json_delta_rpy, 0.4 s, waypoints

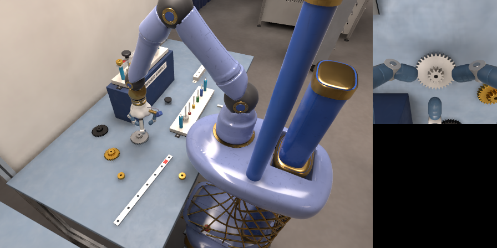R 444 67 88, 0 1 -100, 46 89 0, 46, tips 0 -31 133, 27 15 133, -27 15 133. Base. Camera -44 604 822, 32 -62 -71, -89 -45 0

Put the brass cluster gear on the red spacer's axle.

{"arm": {"position": {"x": 81.8, "y": 130.4, "z": -43.6}, "rotation": {"roll": -0.3, "pitch": -0.6, "yaw": 0.0}, "thumb": {"thumb_x": 0.0, "thumb_y": -0.1, "thumb_z": 0.0}, "index": {"index_x": -0.4, "index_y": -0.5, "index_z": -0.1}, "middle": {"middle_x": 0.2, "middle_y": -0.2, "middle_z": 0.0}}}
